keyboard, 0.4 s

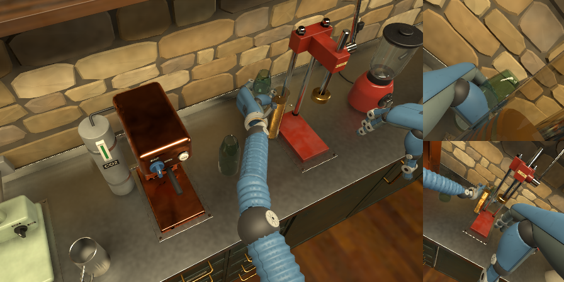R 536 776 532, 0 100 0, -45 0 89, 154, tips 26 -17 196, 37 167 198, 7 168 200, -22 168 194. L 240 944 982, 63 25 74, 76 0 -65, 34, tips 25 -42 197, 37 -103 199, 7 -101 199, -22 -112 193. Camera 1048, 0 81 59, 100 0 0

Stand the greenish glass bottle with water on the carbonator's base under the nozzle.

R> w1 L> x14 thumb 1 -1 0
